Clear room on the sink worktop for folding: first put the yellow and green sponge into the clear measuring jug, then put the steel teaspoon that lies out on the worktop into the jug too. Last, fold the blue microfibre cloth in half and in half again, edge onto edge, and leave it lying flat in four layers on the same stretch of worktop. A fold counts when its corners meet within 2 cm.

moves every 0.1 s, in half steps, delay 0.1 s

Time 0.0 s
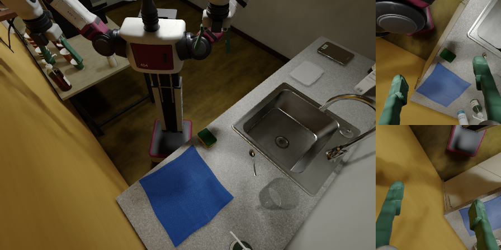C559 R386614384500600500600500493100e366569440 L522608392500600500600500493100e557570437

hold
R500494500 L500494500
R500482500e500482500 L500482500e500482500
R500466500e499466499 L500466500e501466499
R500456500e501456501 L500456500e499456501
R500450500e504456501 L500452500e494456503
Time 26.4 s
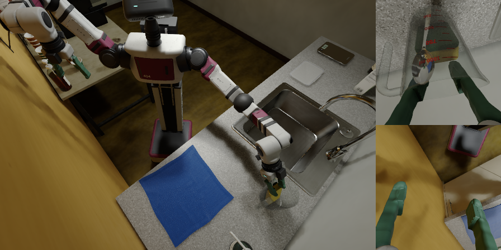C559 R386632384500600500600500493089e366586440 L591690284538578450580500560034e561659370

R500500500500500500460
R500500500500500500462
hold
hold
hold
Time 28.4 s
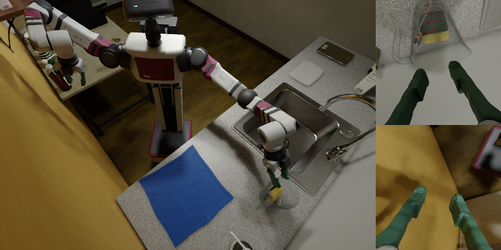C559 R374651394473596505596527501038e353598439 L587673288537578450580500560034e564653371

R497506500499502499500
R494514494496506499500
R490526487492510500500
R487538482489514500500
R488548475486518497500
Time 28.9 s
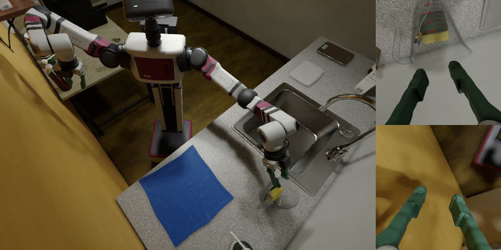C559 R372656392474596502596527494038e349603437 L587673288537578450580500560034e564653371

R491556469482522496500
R496562463476526493500
R506566459474528489500e462598461
R515566456471530486500e471596464
R525564454471530484500
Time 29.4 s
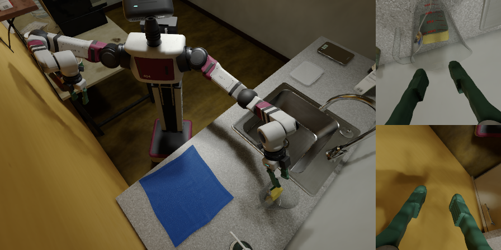C559 R372673382479597488593516466038e339623428 L587673288537578450580500560034e564653371

R533558454471530481500
R536548457473530479500
R536540463476528479500
R535530470480524481500
R531522477486520483500
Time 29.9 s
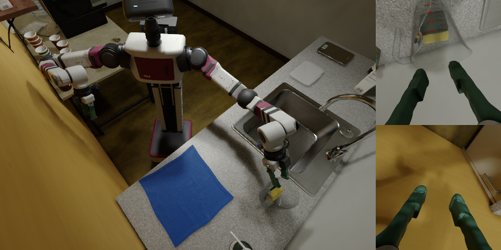C559 R380687370491594468579488441038e337648419 L587673288537578450580500560034e564653371

R521512484491512489500
R510506493494506494500
hold
hold
hold
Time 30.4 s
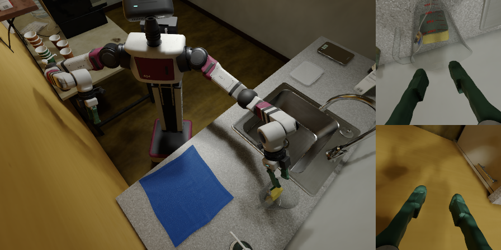C559 R384690368495593463573478435038e338657417 L587673288538578450580500560034e564653371

hold
R507500487498506493500 L492500500497492506504
R518502473495514485500 L483498500495482514500
R529504456494522475500 L472496501495470526500
R540506438492532468500 L460498501492460534500
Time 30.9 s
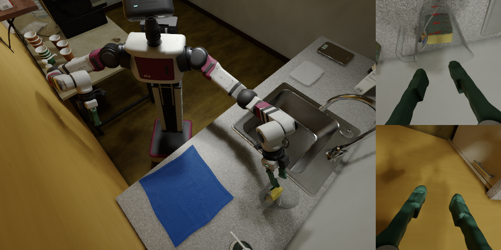C559 R387690363500592461566471430038e339660414 L585672289536580452573508568034e564653371

R549506425494540461500 L453502502492452537500
R556506421496542458500 L451506502494448538500
R564504420501544456500 L451514502495444540500
R566504420503546456500 L452518504496442538500
R569504419509548459500 L452520504498442534500
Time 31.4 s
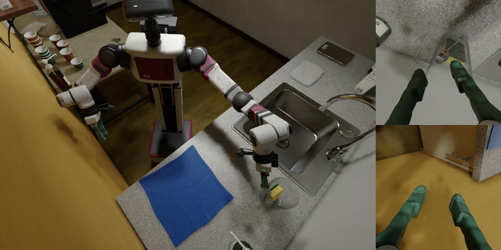C559 R402692342518588455518452414038e355681398 L571674289527588462525532591038e558651365

R573502421512548462500 L451524505499442533500
R576502421515548464500 L451524505501440531500
R579502421519548466500 L452526507502438530500
R583504422522550468500 L451528508505438527500
R586504422525550474500 L449528509506438525500
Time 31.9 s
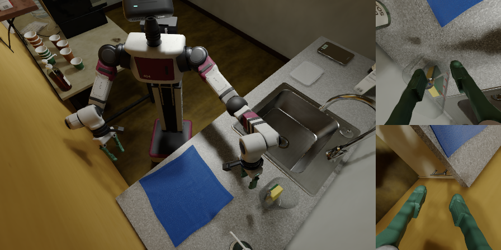C559 R425693318529587460457474413038e387688376 L556682291517596477455528585038e549652359

R582504426525548480500 L451526511509436522500
R575506433525546485500 L451526511512436520500
R567506445520542491500 L451526514513436518500
R556506456514534497500 L451526517514436514500
R540502470510526498500 L451524519517436511500
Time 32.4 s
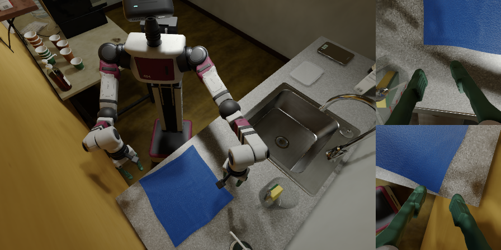C559 R444695302526591468426498433038e405678366 L544689294509599494413510549038e542651355

R525500483506518500500 L451522522520436511500
R511500491 L454520525521440509500
L459516525521448504500
L469510523518460501500
L481506517513474501500
